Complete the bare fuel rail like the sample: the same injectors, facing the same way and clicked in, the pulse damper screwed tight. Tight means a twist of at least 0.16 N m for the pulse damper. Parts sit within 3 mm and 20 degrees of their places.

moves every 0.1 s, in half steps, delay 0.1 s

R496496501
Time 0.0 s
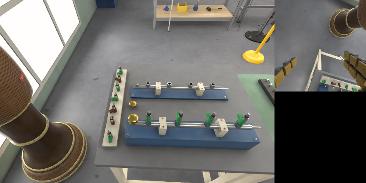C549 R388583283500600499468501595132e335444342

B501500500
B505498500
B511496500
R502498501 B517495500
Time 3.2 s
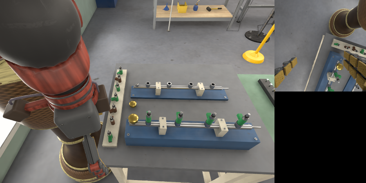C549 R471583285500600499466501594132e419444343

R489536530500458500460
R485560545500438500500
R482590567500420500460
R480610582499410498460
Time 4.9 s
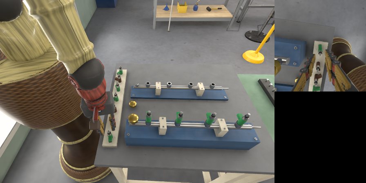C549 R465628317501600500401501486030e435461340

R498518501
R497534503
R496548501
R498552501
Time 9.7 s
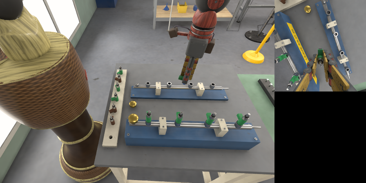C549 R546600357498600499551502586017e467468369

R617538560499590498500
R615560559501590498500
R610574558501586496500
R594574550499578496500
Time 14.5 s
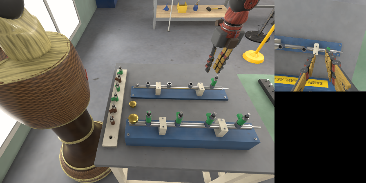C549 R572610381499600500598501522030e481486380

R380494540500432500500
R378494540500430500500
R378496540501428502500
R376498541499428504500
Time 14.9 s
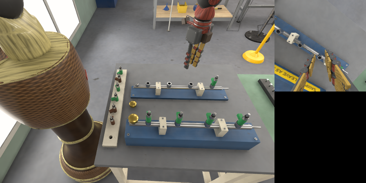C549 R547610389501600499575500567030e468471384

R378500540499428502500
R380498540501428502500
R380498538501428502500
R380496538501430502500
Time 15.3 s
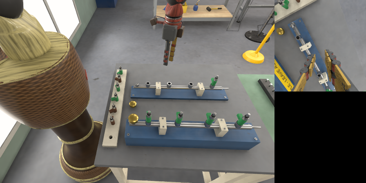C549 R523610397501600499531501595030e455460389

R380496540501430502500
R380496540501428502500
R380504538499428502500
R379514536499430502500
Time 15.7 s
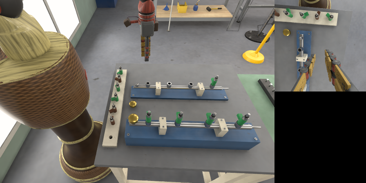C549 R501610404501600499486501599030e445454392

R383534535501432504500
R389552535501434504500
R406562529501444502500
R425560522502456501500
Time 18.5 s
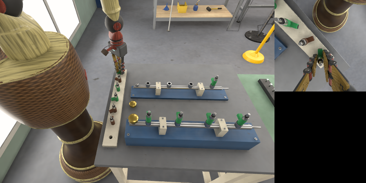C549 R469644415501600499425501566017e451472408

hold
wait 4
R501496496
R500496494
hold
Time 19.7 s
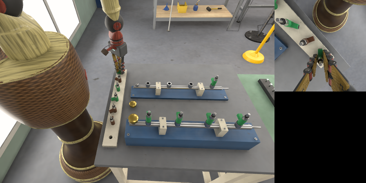C549 R470642415501600499425501566017e450471407

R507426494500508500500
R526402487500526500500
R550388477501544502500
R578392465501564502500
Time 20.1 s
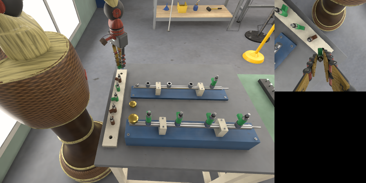C549 R473627413502600499434501575019e443461403

R598408458499580502500
R613436452498588501500
R621462448498590501500
R623484447498592501500
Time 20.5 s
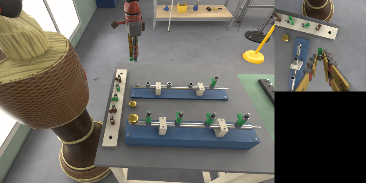C549 R493610404500600500484500599017e439451393

R623494447498592499500
R620498446498592499500
R620500446499592498500
R620502446499590498500
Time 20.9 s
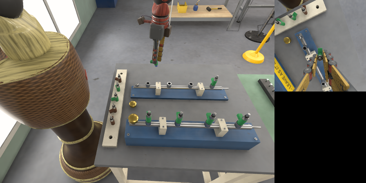C549 R518609394498600499548501587017e452458388

R621506448499590496500
R619520450497590497500
R614536454498590499500
R599550460499580498500
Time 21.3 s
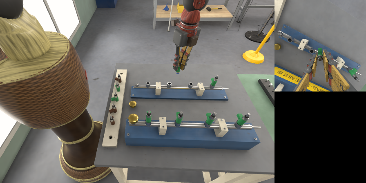C549 R546614382497600500594502533017e470473381

R580554467499568496500
R548542477499548496500
R526524487499528496500
R507506496499512496500
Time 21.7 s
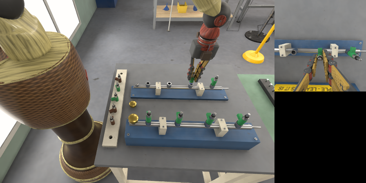C549 R559623377498600501600502497017e479485378

hold
hold
hold
hold
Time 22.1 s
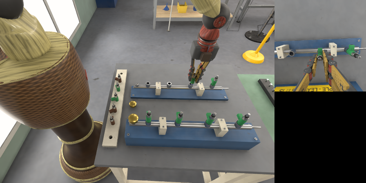C549 R559623377499600500600501496017e479485378

R498498501
R497498503
hold
hold
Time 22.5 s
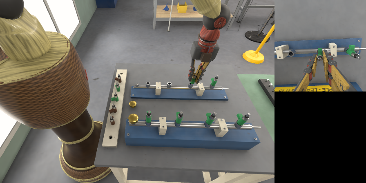C549 R559623377499600500600501496017e479485378

hold
R497494503502500499500
R496490501504500501500
R496488499509500502500
R498486499513500501500
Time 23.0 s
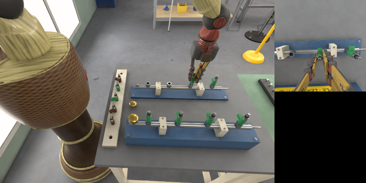C549 R559623377499600501600501496017e479485378

R498490501519500501500
R498492499523500500500
R495496497521500501500
R498496499517500502500
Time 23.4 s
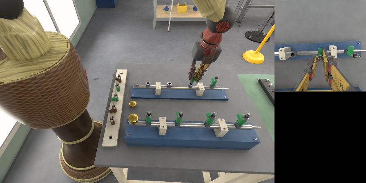C549 R559622377498599514600503496017e479485373

R496496501511500501500
R497496503506500500500
hold
hold
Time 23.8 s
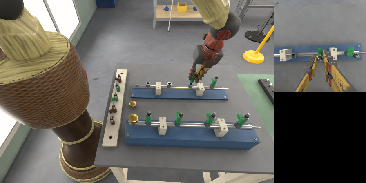C549 R559622377497597523600504496017e479487370

hold
R498496499
R498494499
R496494499
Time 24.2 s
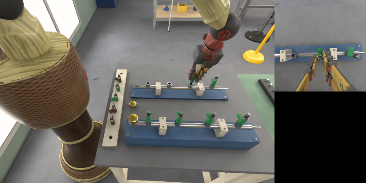C549 R559622377497597523600504496017e479487370

hold
R496496501
hold
hold
R498500501
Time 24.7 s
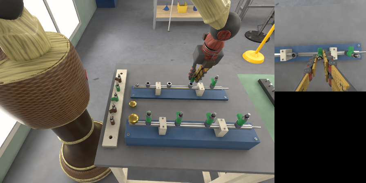C549 R559621376497597523600504496017e479487369

R498504501
R496508501
R496508501
R496510501
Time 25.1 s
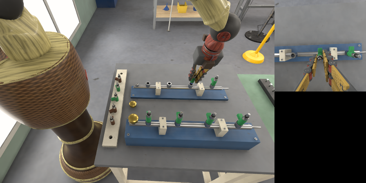C549 R559623376497597523600504496017e480488369

R498512501
R498512501
R496514501
R496510501
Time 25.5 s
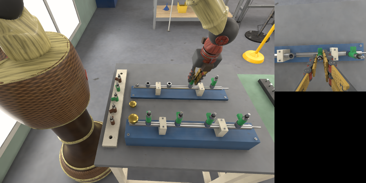C549 R559626376497597523600504496017e481490369

R496508501
R496510501
hold
hold
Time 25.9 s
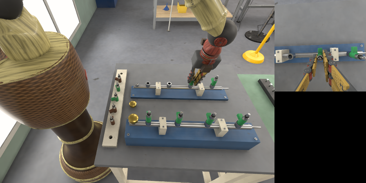C549 R559627377498597523600503496017e481491369

R498504501
R498498501
R496492501
R496488501
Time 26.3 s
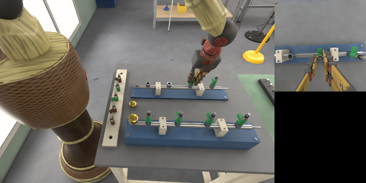C549 R559627377497597523600504496017e481491369

hold
hold
R498490501500500500514
R498494501500500500513
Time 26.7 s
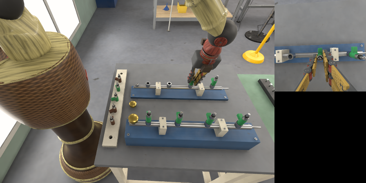C549 R559627377497597523600504496017e481490369

hold
hold
hold
hold
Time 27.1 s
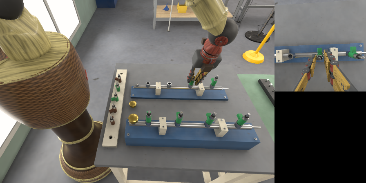C549 R559626376498597523600503496028e481490369

hold
R494496502
R494486502
R496470501496500499500
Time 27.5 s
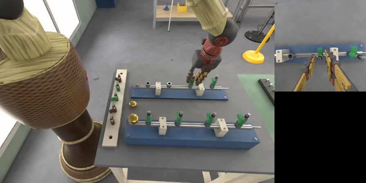C549 R559626376497597523600504496030e481490369

R498446501494500500500
R498428501494500500500
R494434502496498499500
R485454500496492499500
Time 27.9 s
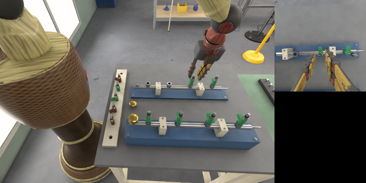C549 R558614376498598519600503496030e477481371

R464476497494482500500
R443490494494470500500
R415496491494456500500
R394498489496442499500
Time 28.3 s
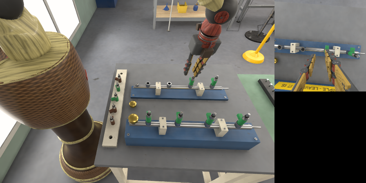C549 R548612375495599514599502517030e471474372

R379496486496434499500
R375496487496430499500
R373496488496428499500
R373498488495428497500
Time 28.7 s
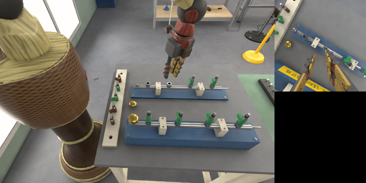C549 R523612372492599508579501562030e459464373

R372498486495428497500
R372498486495428497500
R372500486497428497500
R374506485497428497500
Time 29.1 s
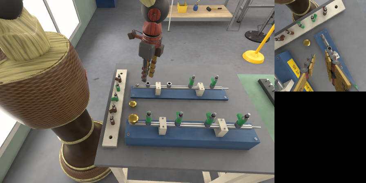C549 R500612369493600502543501590030e448457374

R378524484498430499500
R385544487499434498500
R402558488501444498500
R423558491501456496500
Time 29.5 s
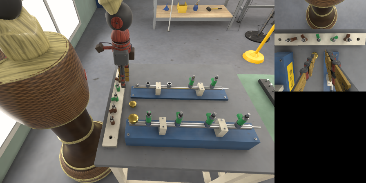C549 R474620366497600499491501600030e438454372

R448544493501472496500
R470524497499484496500
R487506499
R494498500
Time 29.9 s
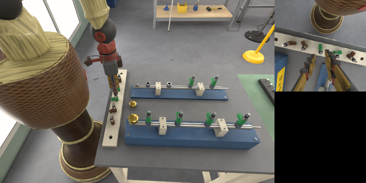C549 R467627365500600498477502597030e440457371

hold
hold
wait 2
R499498502
R499500502502500499500
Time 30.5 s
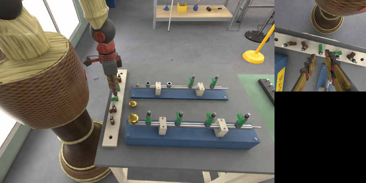C549 R467627365500600498477502597030e440457371

hold
hold
hold
R498510501
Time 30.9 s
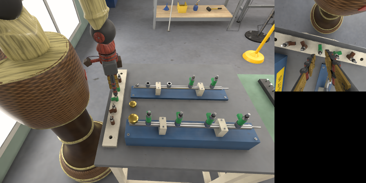C549 R467627365500600499477501597030e440458370

R498526501
R498542501
R500550500
R498552501
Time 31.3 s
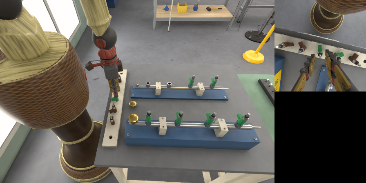C549 R467636366499600499477501597030e447464369

R498546499499500498495
R496532499
R496518499
R498506501499500498505
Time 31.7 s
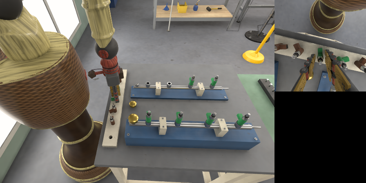C549 R467644365500600499477501597030e452471368

R498498501500500500500
hold
R498496501500500500475
R498498501
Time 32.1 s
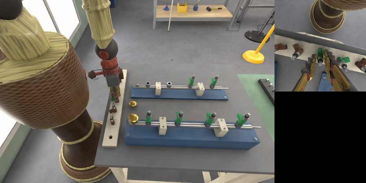C549 R467644365500600499477501597022e452472368

hold
hold
hold
hold
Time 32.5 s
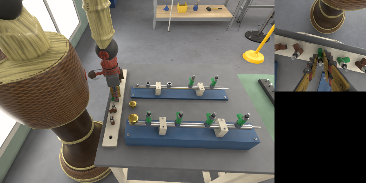C549 R467644365500600499477501597017e452472368

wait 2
R498486501
R498472501e477480506
R500446500e453460510
R502424501500506500500
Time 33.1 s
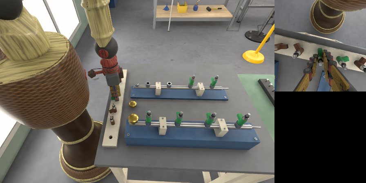C549 R467641365500600499477501597017e447467369

R518412506500520500500
R538422511501538502500
R570448515501560502500
R596472518501578502500
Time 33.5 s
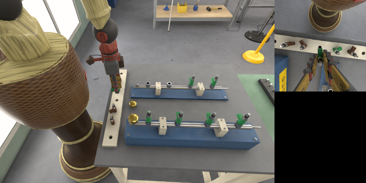C549 R470626366500600499491501600017e438458372

R613490522500590500500
R622496524501594498500
R624496525501594498500
R624494525501594498500
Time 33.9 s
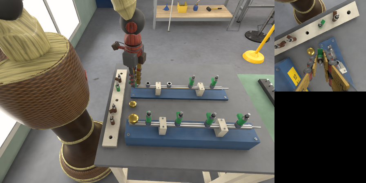C549 R496623371498600499557502582017e450462376

R622494524499594498500
R618496523499594498500
R603496521499586496500
R583498518501572496500
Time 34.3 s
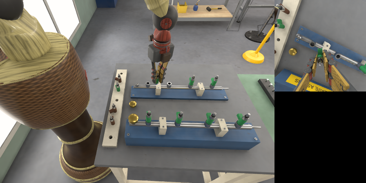C549 R518622376497600499593503536017e459468378

R553498511501550496500
R527496507501530498500
R507494504
R501496502499504498500
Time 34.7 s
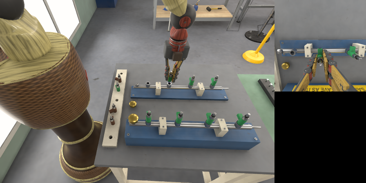C549 R532623379498600501600502496017e465473379

hold
hold
R498500501
R498504499
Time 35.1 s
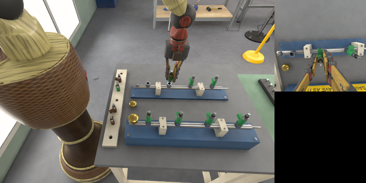C549 R532623379499600500600501495017e465473379

R496506499
R496508501
R498510501
R498514501
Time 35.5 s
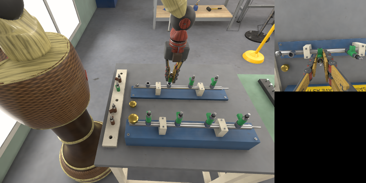C549 R532625379499600500600501495017e466475379

R498514501
R498514501
R498510501
R498506501
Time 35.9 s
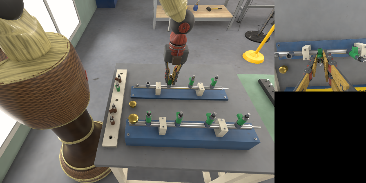C549 R532628379499600500600501495017e467476379

R498508501
hold
hold
R499502502
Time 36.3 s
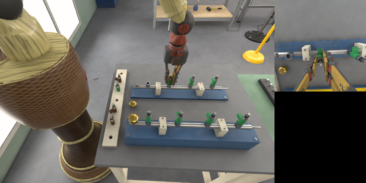C549 R532628379499600500600501495017e468477379

R499498502
R498494501
R498490501
hold
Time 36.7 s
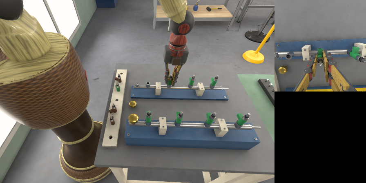C549 R532628379499600500600501495017e467477379

hold
R499492502500500500514
R499496502500500500513
hold
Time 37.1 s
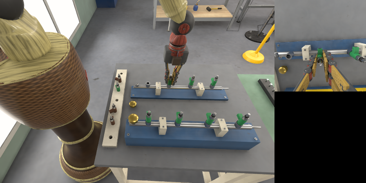C549 R532628379499600500600501495017e467477379

hold
hold
hold
hold
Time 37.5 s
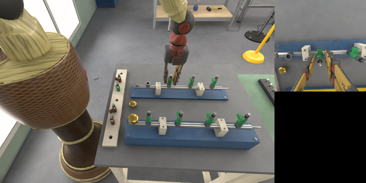C549 R532628379499600500600501495030e468477379

R496496499
R496488499
R496474501
R496446501
R494422502
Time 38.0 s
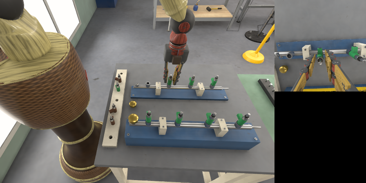C549 R532626379499600500600501495030e466475379

R484404500500496500500
R468400502500494500500
R439416504500488500500
R413442506501482502500
